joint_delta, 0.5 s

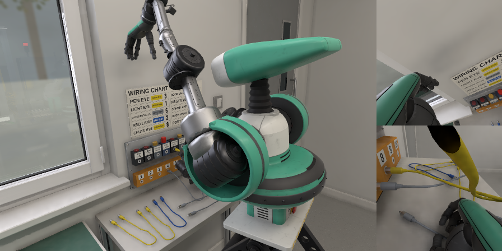R joints 84 29 -124 84 -116 94 23, 469 -284 13, 41 -29 -86, -58 -81 0, 9, tips 18 30 106, 18 64 108, 6 43 74, -10 40 66, -21 39 59. L joints 142 -16 -84 11 -91 100 -153, 515 -20 690, 3 0 -100, -100 0 -3, 96, tips 15 12 123, 21 -106 124, 4 -106 125, -13 -107 122, -28 -104 102. Torso joints 319. Base. Camera -227 649 666, 60 -75 -27, -79 -61 -5

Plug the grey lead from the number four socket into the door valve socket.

R489488501476502494494501t500500500i500500500m500500500r500500500l500500500 B500500500
